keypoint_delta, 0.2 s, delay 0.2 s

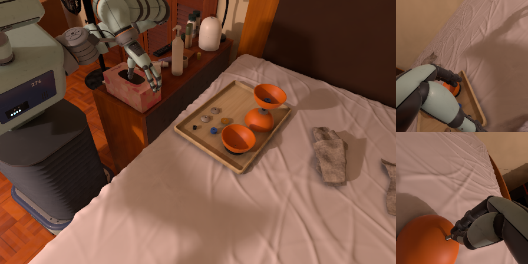R -314 598 -37, 0 100 0, 55 0 -83, 0, tips 13 36 103, 18 39 104, 3 45 105. L -128 428 580, 0 100 0, -85 0 52, 81, tips 13 10 103, 18 -89 104, 3 -90 105. Base. Camera 687, 7 74 67, 100 -9 0

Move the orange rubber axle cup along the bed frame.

R500487500t501507498i499497499m501497499 L500500500500500500500500500
